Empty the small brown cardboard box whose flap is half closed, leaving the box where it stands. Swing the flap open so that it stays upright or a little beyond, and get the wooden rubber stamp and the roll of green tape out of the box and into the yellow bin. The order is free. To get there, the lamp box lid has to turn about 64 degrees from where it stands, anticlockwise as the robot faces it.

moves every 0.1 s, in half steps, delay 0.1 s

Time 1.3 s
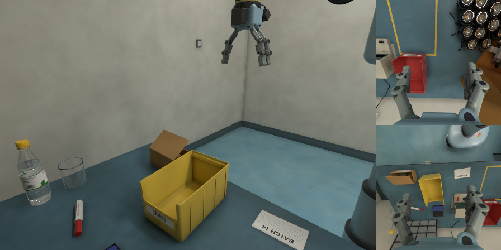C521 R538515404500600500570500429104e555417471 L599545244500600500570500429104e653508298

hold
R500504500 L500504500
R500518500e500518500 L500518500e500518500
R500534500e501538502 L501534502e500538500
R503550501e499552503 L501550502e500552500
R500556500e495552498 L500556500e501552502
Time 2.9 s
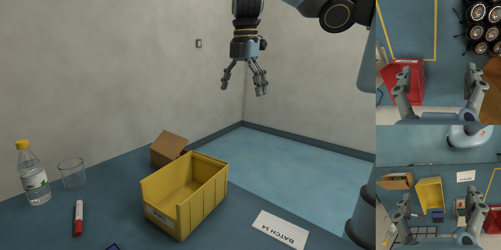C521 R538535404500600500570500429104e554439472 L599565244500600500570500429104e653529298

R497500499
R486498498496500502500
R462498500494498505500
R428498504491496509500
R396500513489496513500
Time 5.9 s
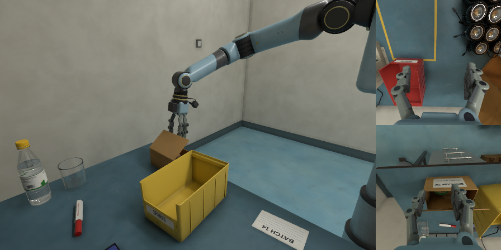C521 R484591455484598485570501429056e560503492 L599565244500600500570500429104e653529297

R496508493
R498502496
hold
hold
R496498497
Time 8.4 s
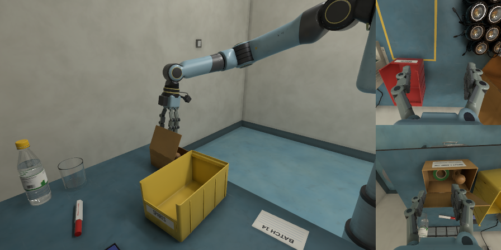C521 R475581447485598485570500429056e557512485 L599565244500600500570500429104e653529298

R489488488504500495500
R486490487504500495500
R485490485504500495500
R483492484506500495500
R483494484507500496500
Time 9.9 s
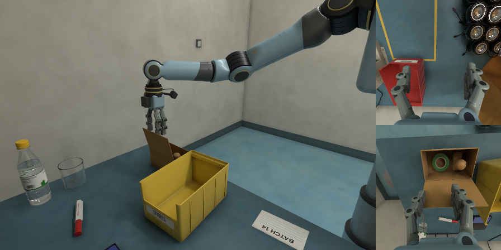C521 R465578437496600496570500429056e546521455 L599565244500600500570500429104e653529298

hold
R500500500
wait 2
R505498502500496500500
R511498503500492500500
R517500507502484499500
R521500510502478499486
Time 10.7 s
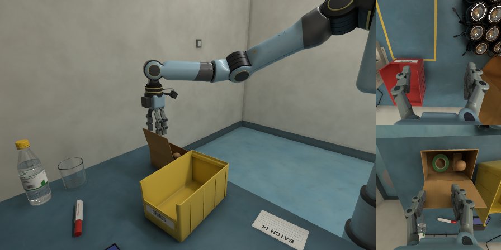C521 R466578437496600497572500431056e546522455 L599565244500600500570500429104e653529298

R525500509501472497500
R528502510503468496500
R529504508503464496500
R525502505504464498500
R517500502502476499500
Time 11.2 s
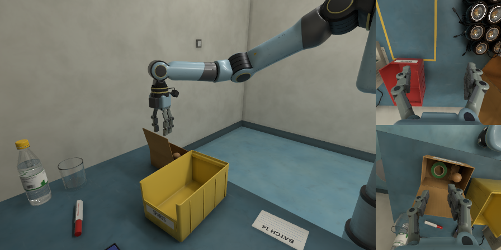C521 R472579439498600498587500451042e550523462 L599565244500600500570500429104e653529297

hold
hold
R500500500
R502500499500498500500
R508506498502484499500
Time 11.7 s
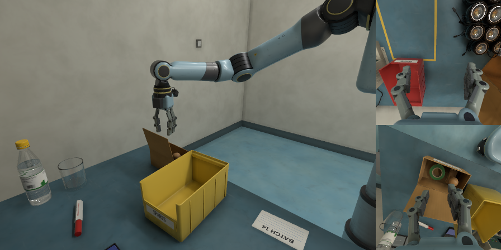C521 R474579439499600499592500460042e551523464 L599565244500600500570500429104e653529297

R515512499502470499500
R519516497502462499500
R518514495502462499500
R515514490500462500500
R514514488500460500500
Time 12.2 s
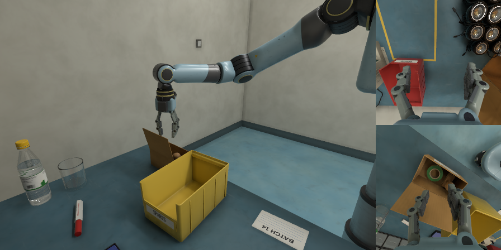C521 R477582439500600500599500484042e552525466 L599565244500600500570500429104e653529298

R512514489500460500500
R512516489500460500500
R511516487500462500500
R514514488500462500500
R514514488500462500500
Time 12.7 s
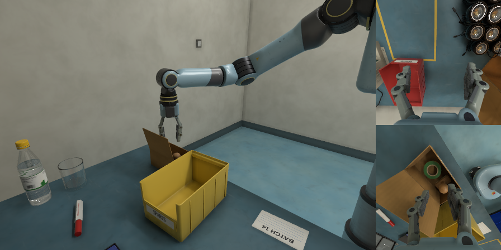C521 R480586436500600500598500518042e554527466 L599565244500600500570500429104e653529298

R512516489500460500500
R511516487500460500500
R512514489499462498500
R512512489499464498500
R511512490498466501500
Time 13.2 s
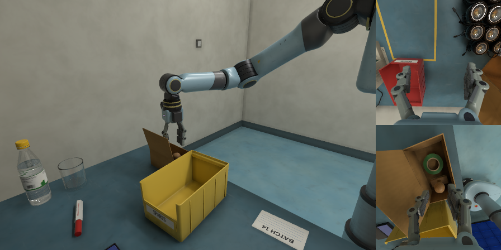C521 R484590433500600500586500551042e556530465 L599565244500600500570500429104e653529298

R509512491498470501500
R508510494500474500500
R504504495500484500500
hold
hold
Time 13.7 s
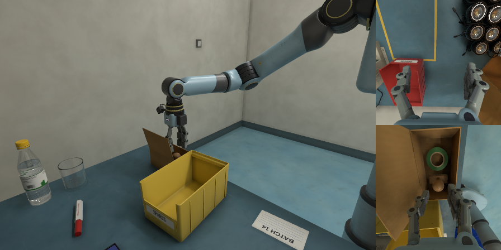C521 R486593431500600500571500570042e557532465 L599565244500600500570500429104e653529298

hold
hold
R499510503
R499520503
R499528503
R498528501
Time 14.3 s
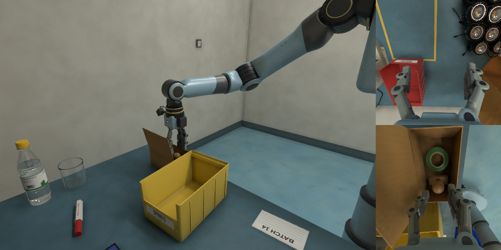C521 R485595431500600500571500570042e558532464 L599565244500600500570500429104e653529298

R500528500
R502528499
R501526502
R503522501
R503518501
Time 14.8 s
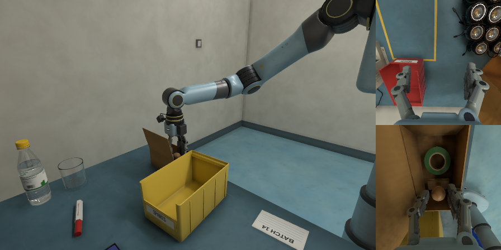C521 R485602431500600499571500570042e558535461 L599565244500600500570500429104e653529298

R500514500
hold
hold
hold
R501500502500500500483
hold
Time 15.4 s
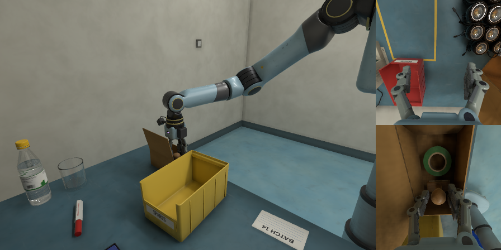C521 R485605431500600500571500570042e559536460 L599565244500600500570500429104e653529298

hold
R502498499
hold
hold
R500498500500500500497
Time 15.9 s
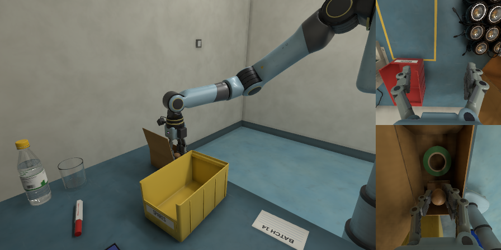C521 R485605431500600500571500570027e559536460 L599565244500600500570500429104e653529298

R500498500500500500497
R500498500500500500497
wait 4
R501490502
R501478502
R501460502
R500446500
R500432500
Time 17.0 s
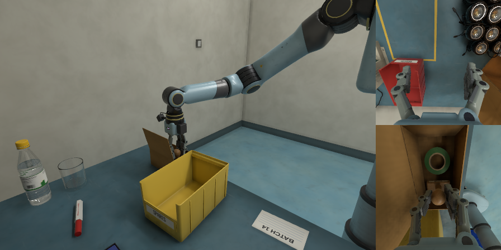C521 R485599431500600500571501570027e558535462 L599565244500600500570500429104e653529298

R500424500
R503420496498500501500
R504420491496500502500
R510422484496500505500
R518428475494500505500
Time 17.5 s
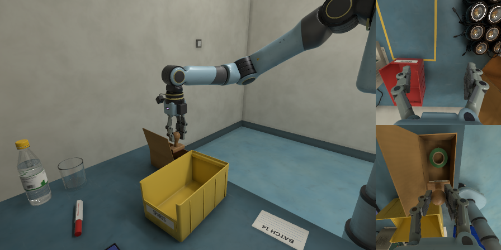C521 R486580430498600498571503570027e556527469 L599565244500600500570500429104e653529297

R529440460492500506500
R537454445492500506500
R538470431492500506500
R537484424493500504500
R535496419493500504500
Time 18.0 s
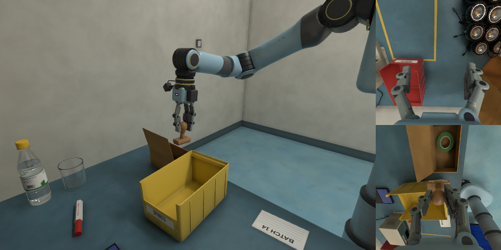C521 R493568417492599493571511570027e556522475 L599565244500600500570500429104e653529298

R532502418
R530512419
R529522422501500497500
R528538432504500495500
R523552445506500495500
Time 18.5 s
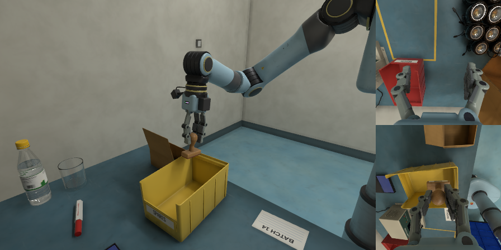C521 R501571397491599491571512570027e559537458 L599565244500600500570500429104e653529298

R517568464509500491500
R512576480509500491500
R507580492509500491500
R504578498508500494500
R500568500
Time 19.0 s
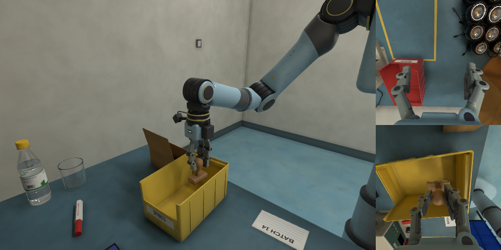C521 R504590390499600499571502570027e565547441 L599565244500600500570500429104e653529298

R499556503
R499540503
R499528503
R500514500
hold
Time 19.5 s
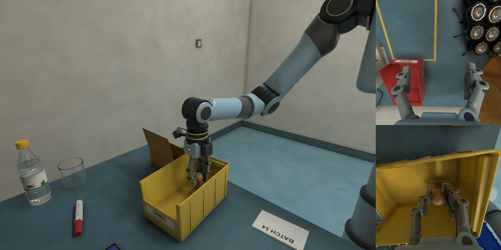C521 R504601390500600500571500570027e568550438 L599565244500600500570500429104e653529298

hold
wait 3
R501502502
R501506502
R503508501
R502508499
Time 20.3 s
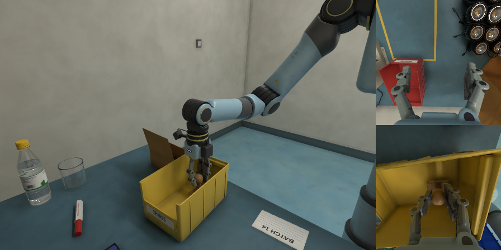C521 R504602390500600500571500570027e568550438 L599565244500600500570500429104e653529298

R502506499
R500506500
hold
R501504502
R500504500
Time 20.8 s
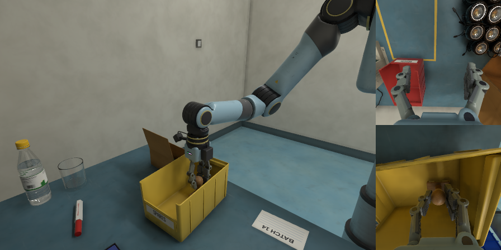C521 R504604390500600500571500570027e568550437 L599565244500600500570500429104e653529298

R500504500
R500498500
hold
hold
hold
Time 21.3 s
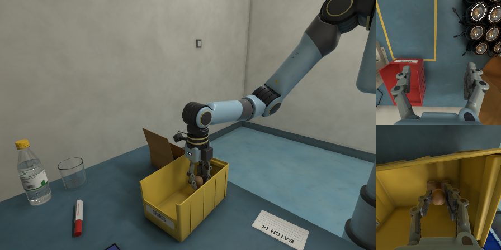C521 R504604390500600500571500570027e568550437 L599565244500600500570500429104e653529298

hold
hold
R501500502500500500519
hold
hold
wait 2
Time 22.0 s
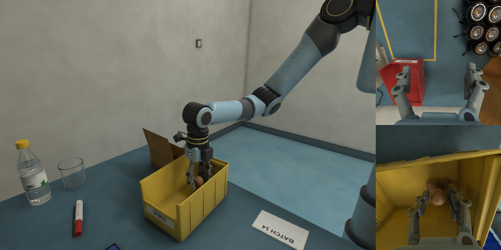C521 R504605390500600500571500570046e568550437 L599565244500600500570500429104e653529298

hold
R500494500
R500482500
R500466500
R502450499
R502450499
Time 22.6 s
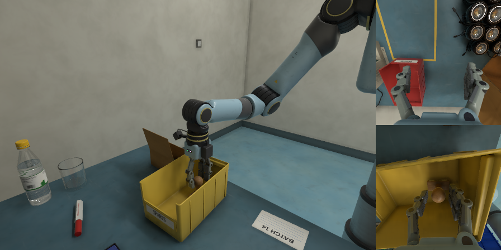C521 R504601390500600500571500570047e568550438 L599565244500600500570500429104e653529298

R500468500
hold
hold
hold
R502474504500512500500
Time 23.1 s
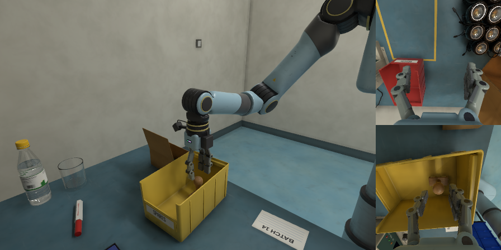C521 R504595390500600500571500570047e566549439 L599565244500600500570500429104e653529298

R501450511500524500500
R498436522500532500500
R497442533500536500486
R492452545500540500500
R487466557499540498500
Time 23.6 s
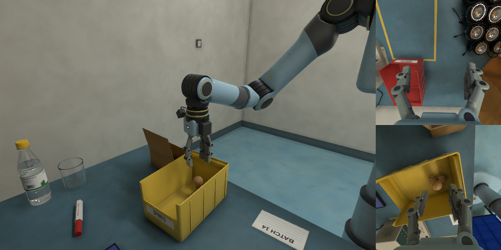C521 R504584394499600500584501554047e563545444 L599565244500600500570500429104e653529297

R483478563499540498500
R481488568500540500500
R481492568500538500500
R479496567500538500500
R475500565500540500500
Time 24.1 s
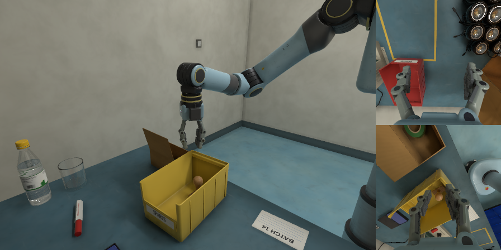C521 R500579409499600500598501522033e559536460 L599565244500600500570500429104e653529297

R471504565500540500500
R468506560500538500500
R466508556500538500500
R463512551500540500500
R461518547500540500500
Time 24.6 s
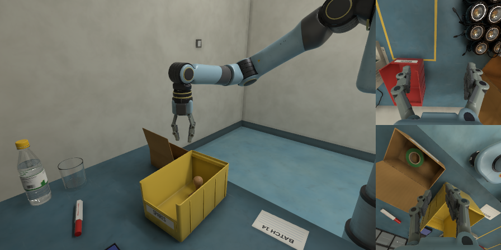C521 R492580425500600500599500487033e557528471 L599565244500600500570500429104e653529297

R463522542500538500500
R467528535500538500500
R470534529501540502500
R473542525503540501500
R478548518503536501500
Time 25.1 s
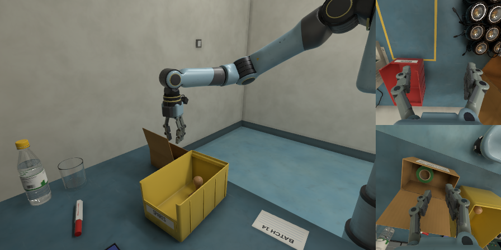C521 R483586435500600499589499454033e555527468 L599565244500600500570500429104e653529298

R481552512501534502500
R489554508501530502500
R494554505501524502500
R498550501501514502500
R499542498501506502500
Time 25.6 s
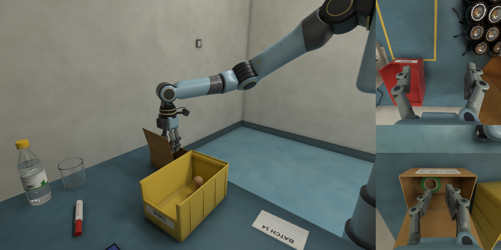C521 R479600439500600500572500431033e554531460 L599565244500600500570500429104e653529298

R499526498
hold
hold
hold
hold
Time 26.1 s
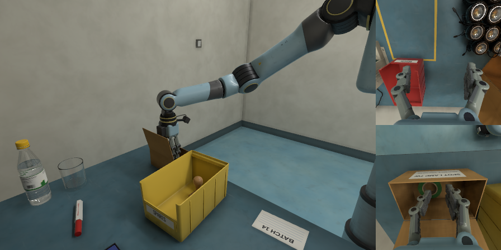C521 R479606438500600500570500429033e554533457 L599565244500600500570500429104e653529298

hold
R500506500
R502514499
R504522498
R502524499
R502524499
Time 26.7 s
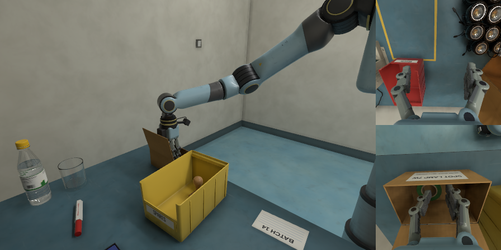C521 R479609438500600500570500429033e554533455 L599565244500600500570500429104e653529298

R502522499
R501520502
R500516500
R500514500
R500510500
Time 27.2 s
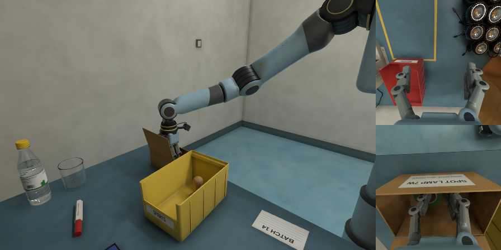C521 R479614438500600500570500429033e554534452 L599565244500600500570500429104e653529298

R501506502
hold
hold
R500498500500500500477
hold
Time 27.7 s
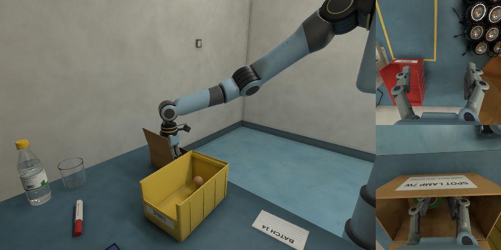C521 R479615438500600500570500429033e554534451 L599565244500600500570500429104e653529298

hold
hold
hold
hold
hold
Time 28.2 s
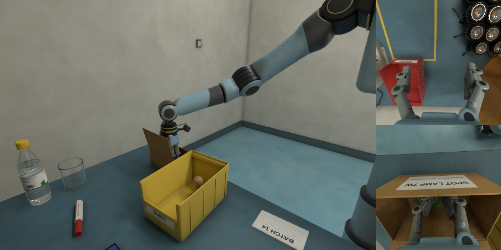C521 R479615438500600500570500429015e554534451 L599565244500600500570500429104e653529298

hold
R502490499
R502478499
R501462502
R501448502
R500432500500500500490
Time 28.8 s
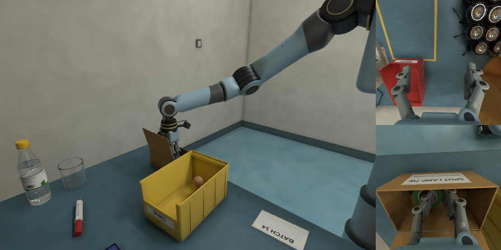C521 R479610438499600500570501429015e554534454 L599565244500600500570500429104e653529298

R504424498
R508422494
R512422489
R520424478
R529426469
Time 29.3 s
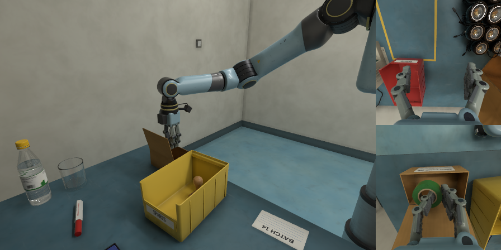C521 R480591437499600501570501429014e555530464 L599565244500600500570500429104e653529297

R540438456497498499500
R549452447496496500500
R554468434495496503500
R553480428495496503500
R550490418496494502500
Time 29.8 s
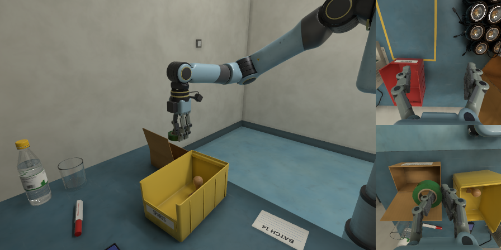C521 R492579424497600499572501430014e557527471 L599565244500600500570500429104e653529297

R543496410496494500500
R532496402495494503500
R522498399
R507502397498496501500
R497508395498494501500
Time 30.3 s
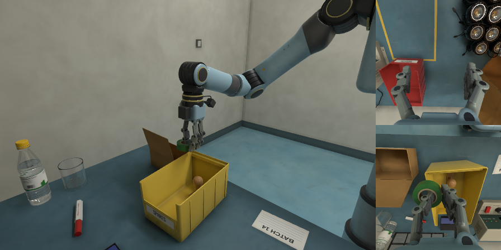C521 R500578400496600495575500433014e560539457 L599565244500600500570500429104e653529298

R485514402500494500500
R477522408502496499500
R468536422504498498500
R467552436504498500500
R470568455504500500500
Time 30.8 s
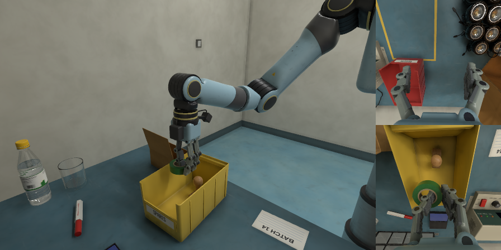C521 R495584377498600497577499436014e560543426 L599565244500600500570500429104e653529298

R477576469504500500500
R485582485
R494580497503500501500
R499574503
R500562504
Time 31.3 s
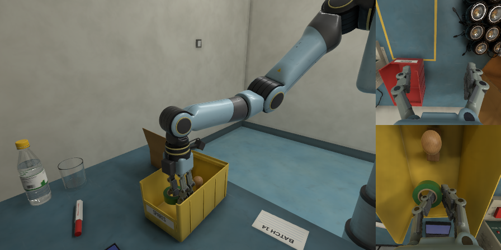C521 R491604371500600500577500437014e558538412 L599565244500600500570500429104e653529298

R500546504
R500532504
R499516503500500500500
R499506503
hold
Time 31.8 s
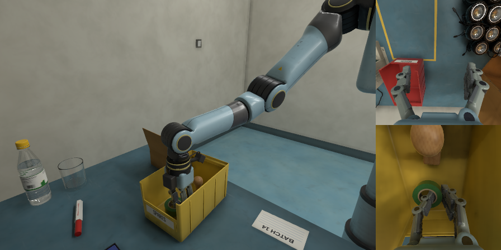C521 R491613371500600500577500437014e558537409 L599565244500600500570500429104e653529298

hold
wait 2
R501502502
R501506502
R500508500
R502506499
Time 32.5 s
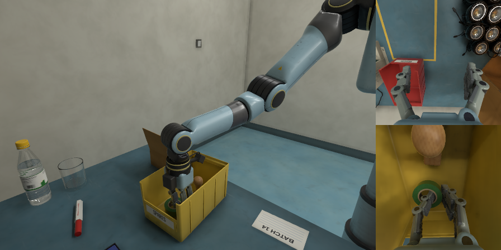C521 R491614371500600500577500437014e558537409 L599565244500600500570500429104e653529298

R502504499
R503504501
R500504500
R501504502
R501498502
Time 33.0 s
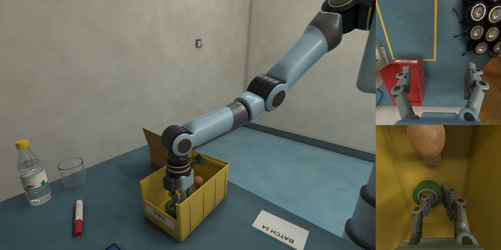C521 R491615371500600500577500437014e558536409 L599565244500600500570500429104e653529298

hold
hold
hold
hold
R500500500
R500500500500500500516
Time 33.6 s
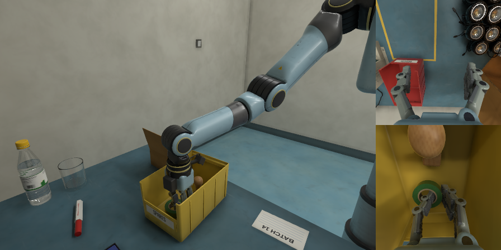C521 R491615371500600500577500437014e558536409 L599565244500600500570500429104e653529298

hold
hold
hold
R500494500
R500484500
